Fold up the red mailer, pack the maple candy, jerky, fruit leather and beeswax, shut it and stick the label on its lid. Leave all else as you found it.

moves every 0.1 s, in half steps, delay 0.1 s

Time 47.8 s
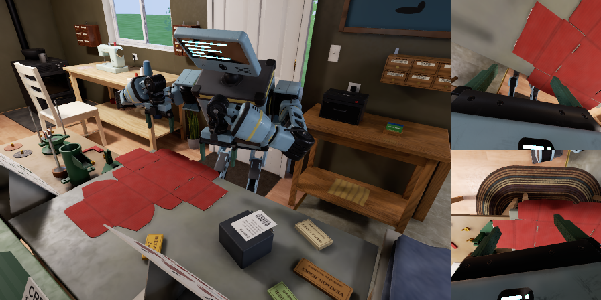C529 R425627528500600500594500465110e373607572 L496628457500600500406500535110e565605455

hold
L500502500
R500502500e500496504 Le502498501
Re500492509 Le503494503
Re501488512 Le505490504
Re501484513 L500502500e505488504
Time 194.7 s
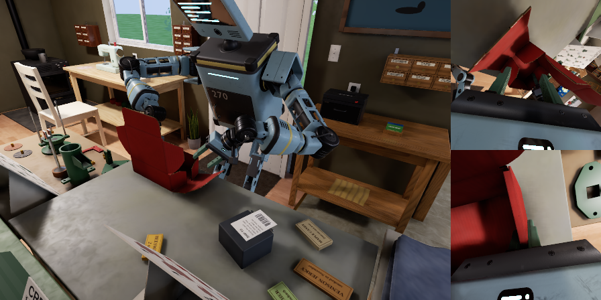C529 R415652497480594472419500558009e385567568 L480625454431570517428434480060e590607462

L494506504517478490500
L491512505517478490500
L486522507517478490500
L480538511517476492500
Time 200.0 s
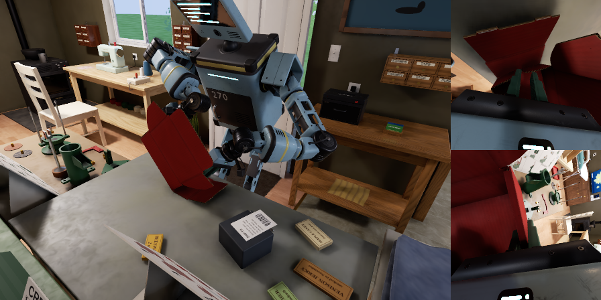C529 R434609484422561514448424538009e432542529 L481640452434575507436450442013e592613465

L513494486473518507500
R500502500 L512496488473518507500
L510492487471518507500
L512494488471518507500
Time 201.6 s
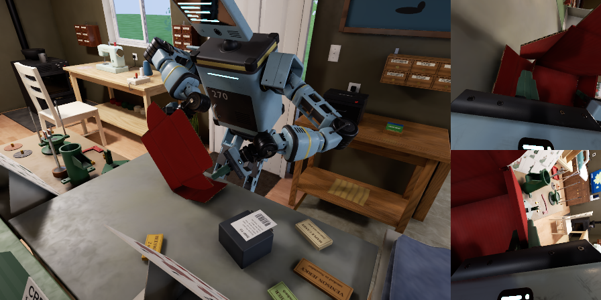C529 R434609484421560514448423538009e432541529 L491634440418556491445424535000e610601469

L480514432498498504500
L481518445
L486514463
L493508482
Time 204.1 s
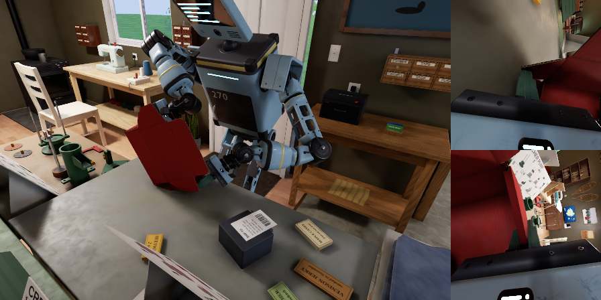C529 R418601482408540498460410515009e430535533 L475647442421552468440423522000e593625478

hold
hold
hold
L506502511502504495500
L515504526504508491500
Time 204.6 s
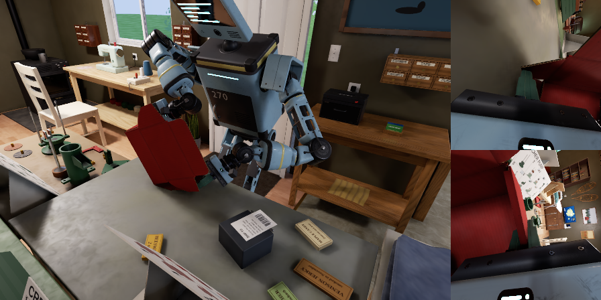C529 R418601482408540498460410515009e430534533 L475647443421553468440423522000e593625478

L520506538508512488500
L522508543508514486500
L516508533509514484500
L509510524510514483500
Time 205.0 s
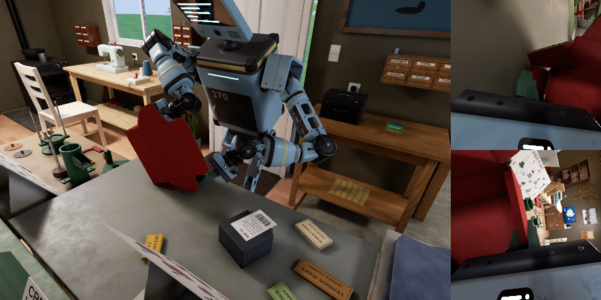C529 R418601482408540498460410515009e430534533 L479648451424562478435428524000e597622476

L505510518512512483500
L504510515511512485500e487480479
L504510515509514484500
L503510517510514483500
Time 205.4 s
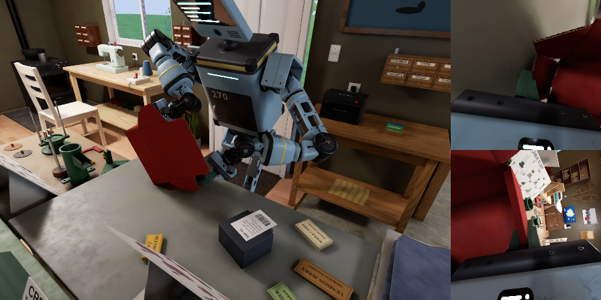C529 R418601482408540498460410515009e430534533 L481650455431572490429435525000e595618471

L502512516512512483500
L502510516512512483500
L502508516510512483500
L502508516509512484500
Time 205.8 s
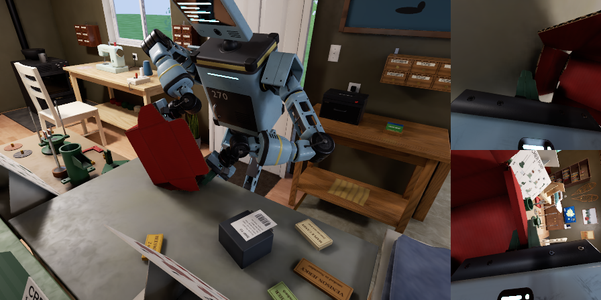C529 R418601482408540498460410515009e430534533 L481653458440580503423442527000e591616468

L496508514508508488500
L491506511503506493500
L493504506502502496500
L499502502501500498500
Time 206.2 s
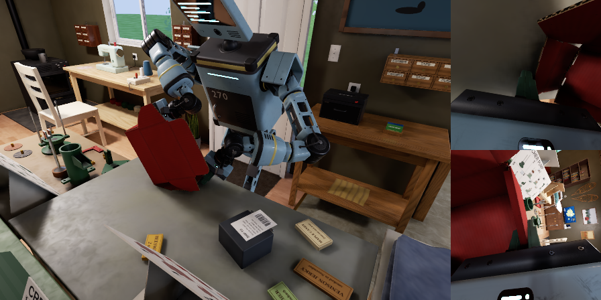C529 R418601482408540498460410515009e430534533 L480654461447584510421447530000e585616466

L500500500
hold
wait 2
L497500501
L493500501
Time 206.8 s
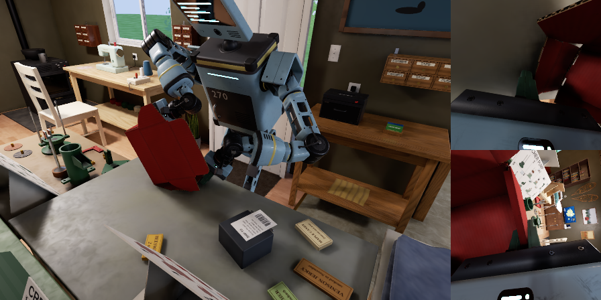C529 R418601482408540498460410515009e430534533 L480654461448585510420447529000e585616466

L490500502
L489498504
L489496504502500505500
L491494505502500510500
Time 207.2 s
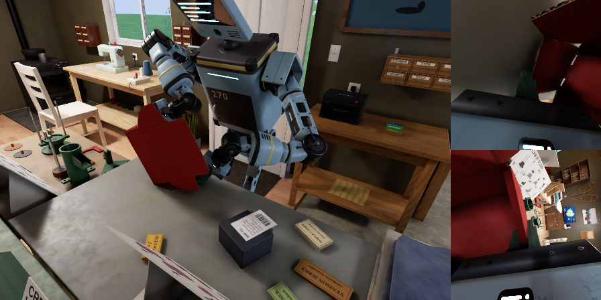C529 R418601482408540498460410515009e430534533 L478654462447584510420447529000e583616466

L491494505503500512500
L491494505503500512500
R500502500500500500500 L490494502503498512500
L488494503505498513500
